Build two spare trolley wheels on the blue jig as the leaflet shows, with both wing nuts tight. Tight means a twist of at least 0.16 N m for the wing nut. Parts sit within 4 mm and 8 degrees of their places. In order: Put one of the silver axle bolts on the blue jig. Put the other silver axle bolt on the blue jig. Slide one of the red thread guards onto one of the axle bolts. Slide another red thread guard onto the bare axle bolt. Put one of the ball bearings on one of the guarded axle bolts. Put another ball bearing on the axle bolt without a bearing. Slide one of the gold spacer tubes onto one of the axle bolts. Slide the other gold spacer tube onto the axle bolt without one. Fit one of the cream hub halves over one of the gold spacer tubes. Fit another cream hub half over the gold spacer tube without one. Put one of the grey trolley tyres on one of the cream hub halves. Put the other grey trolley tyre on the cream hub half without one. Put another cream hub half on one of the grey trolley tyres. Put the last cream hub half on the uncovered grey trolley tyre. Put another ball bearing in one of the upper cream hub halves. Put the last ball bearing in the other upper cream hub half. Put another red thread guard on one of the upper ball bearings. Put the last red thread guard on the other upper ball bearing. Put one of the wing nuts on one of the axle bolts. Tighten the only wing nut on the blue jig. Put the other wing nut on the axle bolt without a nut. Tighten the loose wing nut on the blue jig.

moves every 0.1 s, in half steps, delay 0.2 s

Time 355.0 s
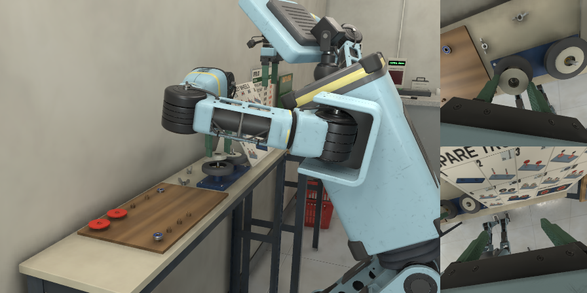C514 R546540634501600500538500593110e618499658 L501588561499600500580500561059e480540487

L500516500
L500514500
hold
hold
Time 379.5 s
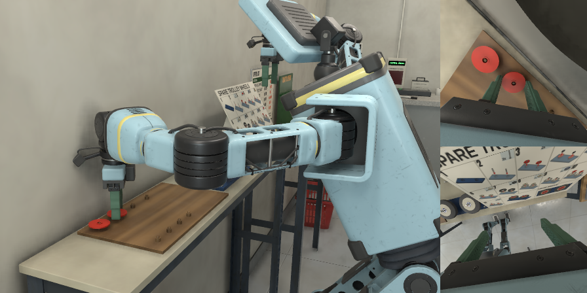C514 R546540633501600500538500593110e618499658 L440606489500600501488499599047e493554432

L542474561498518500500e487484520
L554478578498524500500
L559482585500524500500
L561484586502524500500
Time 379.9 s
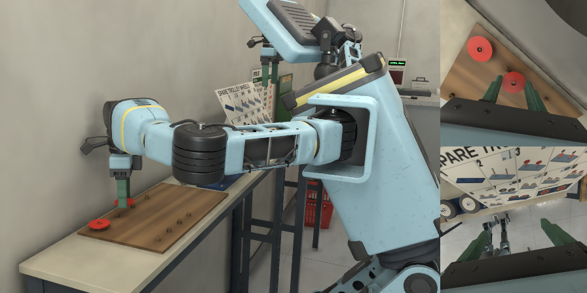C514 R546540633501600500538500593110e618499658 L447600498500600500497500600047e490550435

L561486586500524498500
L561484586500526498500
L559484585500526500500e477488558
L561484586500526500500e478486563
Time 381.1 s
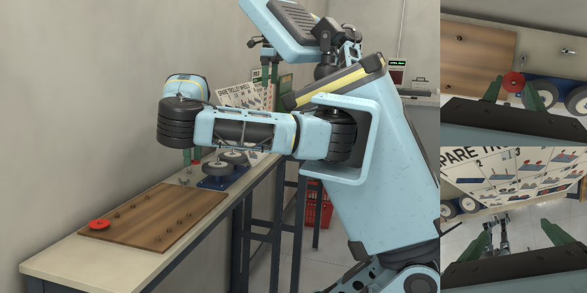C514 R546540633501600500538499593110e618499658 L484590550500600499548501588047e479545474

L561492586500524500500e515486589
L561494586500526500500e520490591
L561496586500526498500e526494592
L559498583500524498500
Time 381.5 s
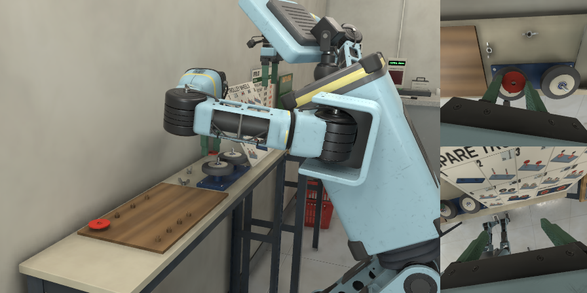C514 R546540633501600500538499593110e618499658 L499587571500600499565501576047e482542499

L555500576500522500500
L542498559502518500500
L526498539502512500500
L512500517
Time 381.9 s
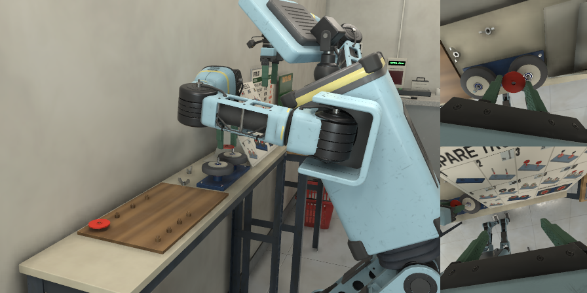C514 R546540634501600500538499593110e618499658 L510587586500600499576501564047e488541513

hold
L500500500
hold
hold
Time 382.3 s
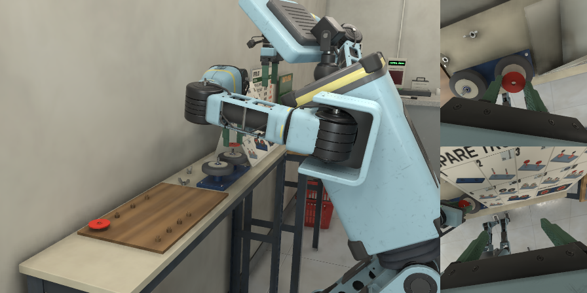C514 R546540633501600500538500593110e618499658 L514587591500600500580500560047e490541518

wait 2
L500508500
L500514498
L500518498
L500516500
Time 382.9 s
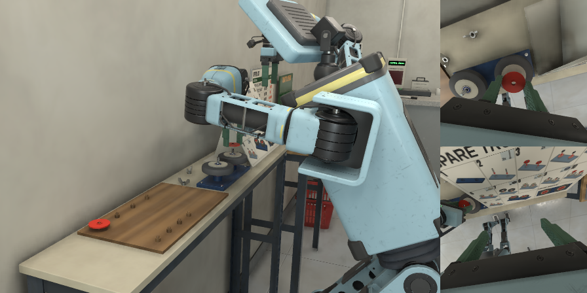C514 R546540633501600500538500593110e618499658 L514588591500600500580500560047e490542518

hold
hold
hold
hold
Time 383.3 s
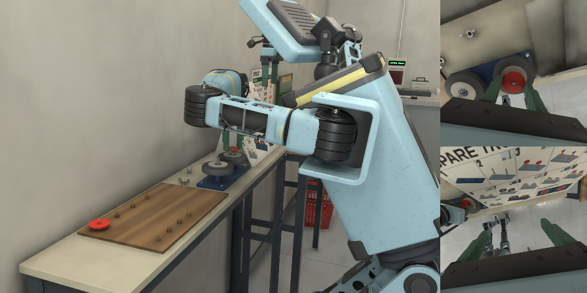C514 R546540634501600500538500593110e618499658 L514590591500600500580500560047e490543518

hold
L500508500
L500516500
L500518500
L500514500500500500515
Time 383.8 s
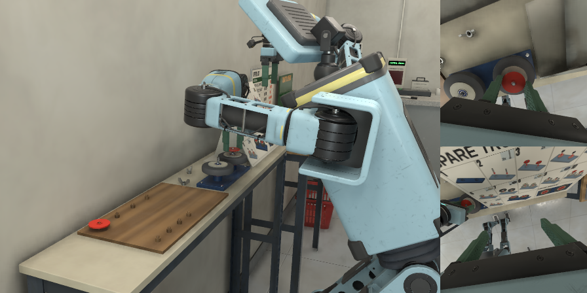C514 R546540633501600500538500593110e618499658 L514592591500600500580500560047e490544518

L500508500502500500511
hold
L500500500500500500500
hold
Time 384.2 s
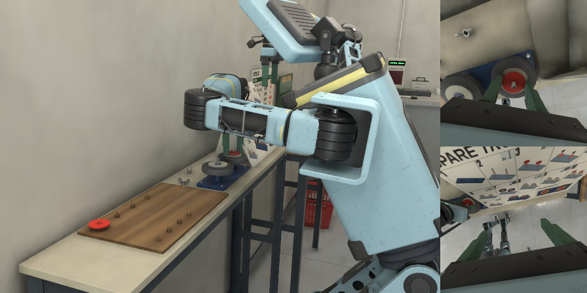C514 R546540634501600500538500593110e618499658 L514594591500600500580500560047e490545518

hold
hold
hold
hold
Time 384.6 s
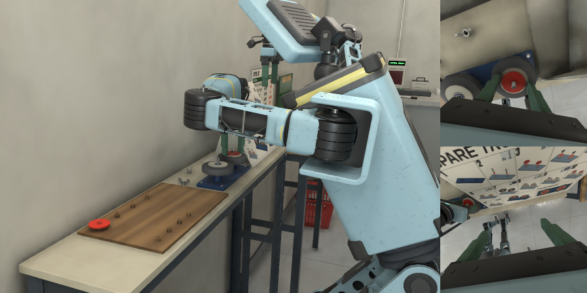C514 R546540633501600500538500593110e618499658 L514594591500600500580500560058e490545518

hold
L498484498
L494468492500498500500
L477462468500494500500
L460468440500488500500
L446482420500484500500
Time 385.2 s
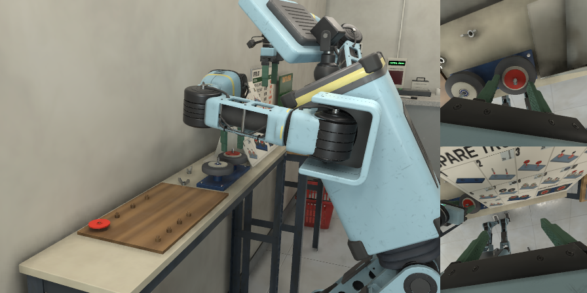C514 R546540634501600500538500593110e618499658 L512588588500600500579500562058e488542515

L440498411500484500500
L439508408500482500500
L439510408498482500500e478502399
L439510408498482500500e485504402
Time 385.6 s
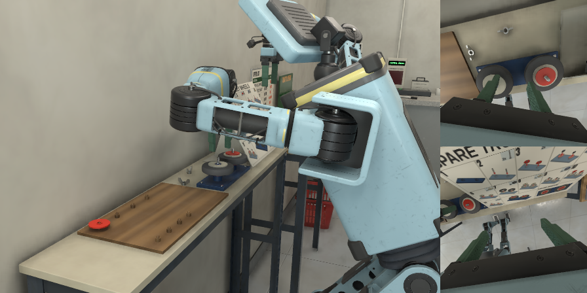C514 R546540633501600500538500593110e618499658 L499587570500600501570500571058e481543495

L439508408498484500500e491510404
L440508411500484500500e497512403
L440510411500482500500e503512404
L440512411498482500500e509512408
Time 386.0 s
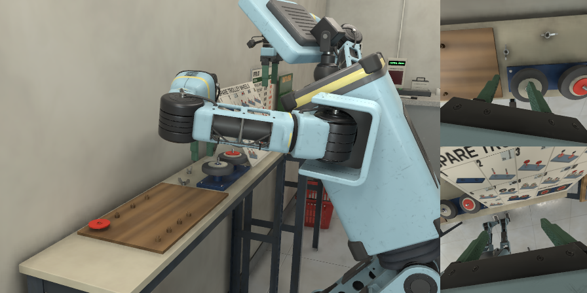C514 R546540633501600500538500593110e618499658 L488588553500600500562500578058e479544479

L438510410498482500500e514510411
L440510411500484500500e519506418
L439510408500484500500
L439510408498482502500
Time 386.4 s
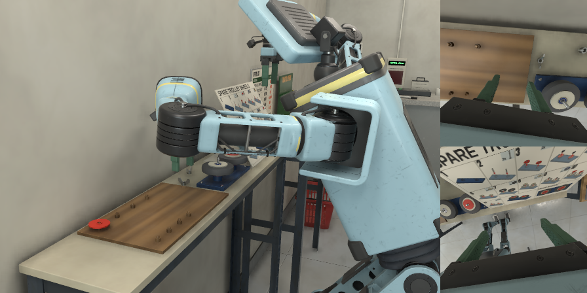C514 R546540634501600500538500593110e618499658 L473591532500600501550499587058e482547455

L439510408498482502500
L440510411500482500500
L440508411500484500500
L439508408500484500500
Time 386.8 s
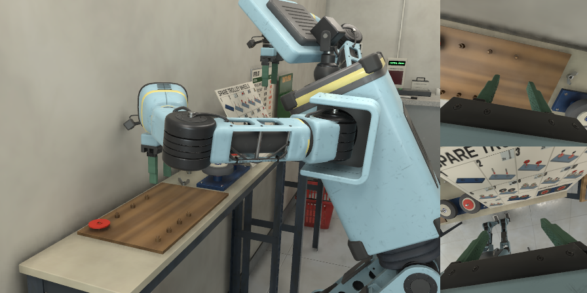C514 R546540634501600500538500593110e618499658 L462593514500600500540500592058e486548443

L439510408500482500500
L440512411500482502500e523498464
L440510411500482502500
L442508413500484500500
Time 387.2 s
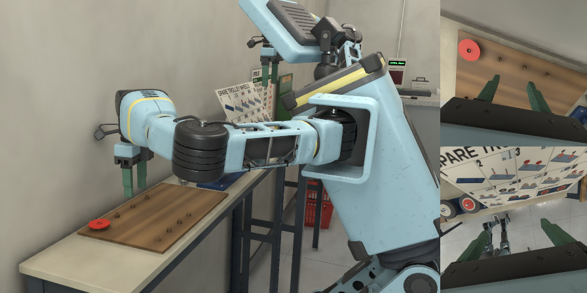C514 R546540633501600500538500593110e618499658 L447595492500600501526499597058e493550431

L445508418500484500500
L457508437498488502500
L472506459498492502500
L488502481
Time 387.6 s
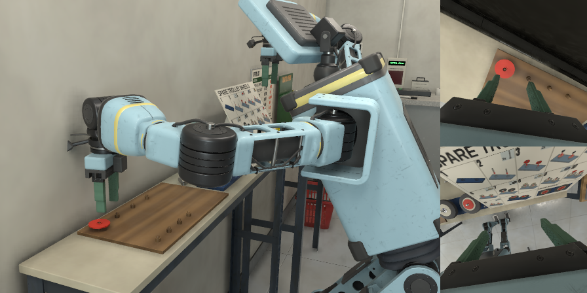C514 R546540633501600500538500593110e618499658 L435597476500600500515500599058e496551427

hold
hold
L500500500
hold
hold
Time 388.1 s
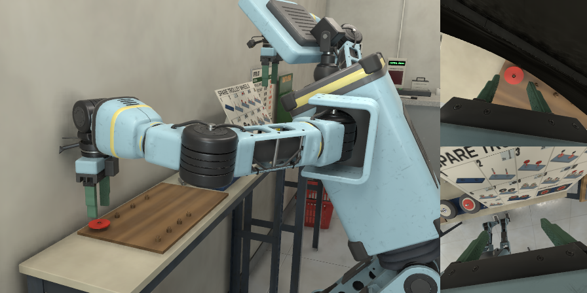C514 R546540633501600500538500593110e618499658 L434597473500600500514500599058e496551427

hold
L500508500
L500518502
L498530502
L498536500
L500532500
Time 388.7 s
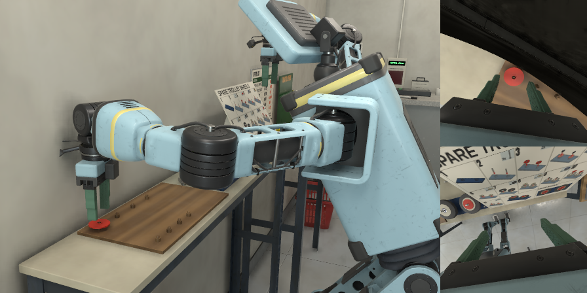C514 R546540633501600500538500593110e618499658 L434601473500600500514500599058e496552427

L500522500
L500512500
hold
hold
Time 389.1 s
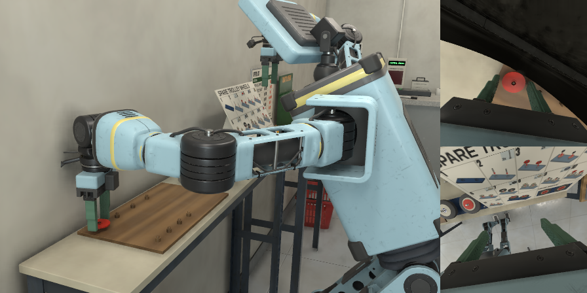C514 R546540633501600500538500593110e618499658 L434606473500600500514500599058e496554427

L500498500502500500460
L500500500500500500460
L500500500500500500460
L500500500500500500490
L500500500500500500490
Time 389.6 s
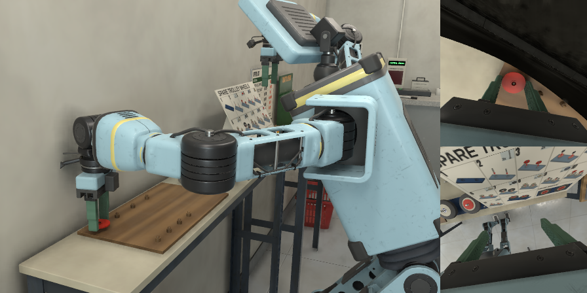C514 R546540633501600500538500593110e618499658 L434606473500600500514500599046e496554427

L500500500500500500490
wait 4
L502486502
L506472510
L523464532500506500500
L541468552500514500500e497484503
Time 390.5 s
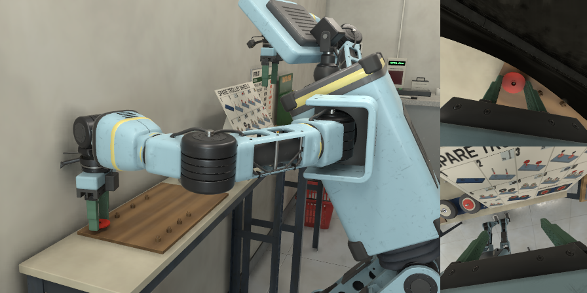C514 R546540633501600500538500593110e618499658 L434604474499600500514500599046e496553427

L552476569500520500500
L558484579500520498500
L561486582500520498500
L561486582500520500500
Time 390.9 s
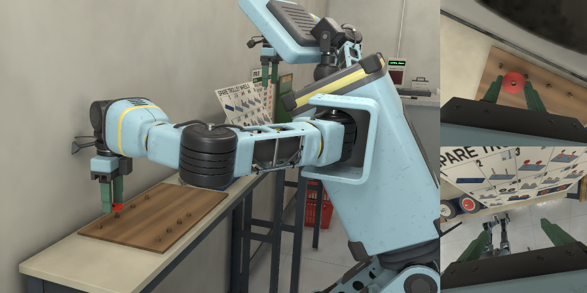C514 R546540633501600500538500593110e618499658 L441598483499600500522500597046e495551428

L561486582500522500500
L563486584500522498500e477490538
L561486582500520498500e476488544
L561486582500520500500e474490550
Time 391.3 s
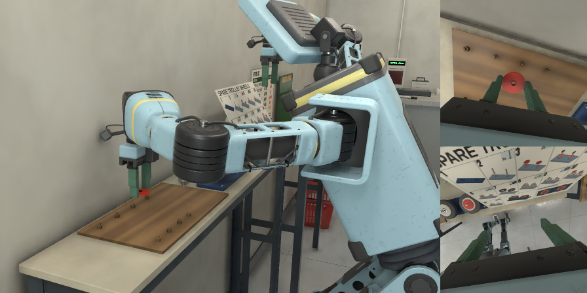C514 R546540633501600500538500593110e618499658 L456595503499600500539500592046e490550435

L561488582500520500500e473494555
L561486582500522498500e474490562
L561486582500522498500e475490564
L561486582500520500500e477488573
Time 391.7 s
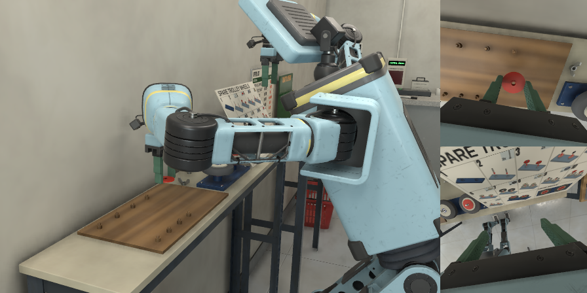C514 R546540633501600500538499593110e618499658 L468593518499600500551501586046e486548444

L561486582500520500500e480488580
L561484582502520500500e484486578
L561490582500522498500e487490583
L559488581500520498500e492488588
